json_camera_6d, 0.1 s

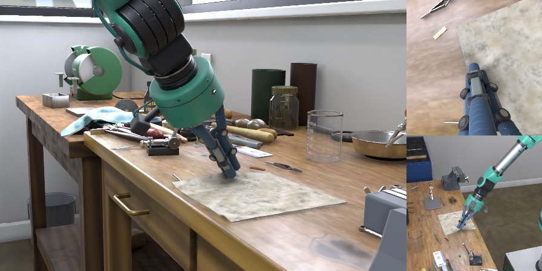R 45 53 909, 41 71 58, 79 5 -61, 3. Camera 1093, 1 -98 -18
{"arm": {"position": [0.045, 0.053, 0.909], "rotation": [0.462, -0.704, 0.539, 0.787, 0.045, -0.615], "gripper": 0.003}}

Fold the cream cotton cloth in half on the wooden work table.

{"arm": {"position": [0.046, 0.049, 0.906], "rotation": [0.510, -0.742, 0.435, 0.790, 0.205, -0.577], "gripper": 0.000}}
